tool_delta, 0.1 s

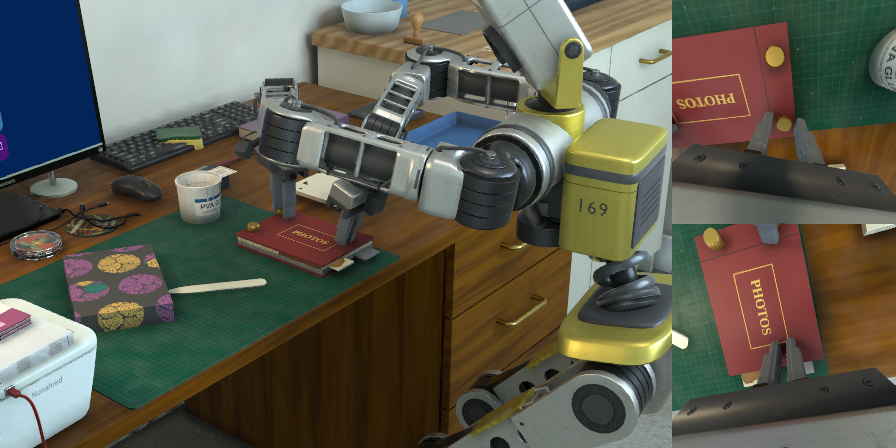R 7 802 1729, -27 94 22, 64 0 77, 9. L -103 799 1846, 0 100 0, -50 0 86, 31. Base. Camera 843, 0 41 91, 100 1 0

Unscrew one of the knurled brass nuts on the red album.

R499500503500500500501 L499499501500500557500 B500500500
